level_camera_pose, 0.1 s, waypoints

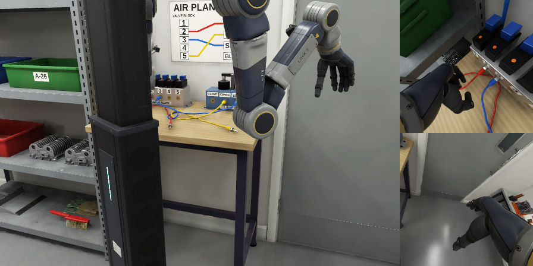R 378 205 932, 0 100 0, 75 0 67, 96, tips 15 -12 123, 21 106 124, 4 106 125, -13 107 122, -28 104 102. L -267 335 1566, 33 94 1, 81 -28 -51, 15, tips 17 -26 106, 17 -68 108, 7 -44 74, -10 -41 65, -22 -39 59. Base. Camera 1276, 0 34 94, 100 1 0
R594551483500600500575500567096t500500500i500500500m500500500r500500500l500500500 L433584642533594501581472449015t500500500i500500500m500500500r500500500l500500500 B500500500

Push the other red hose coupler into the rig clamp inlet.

R595551483500600500575500567096 L436583637532595497572474436014t499500501
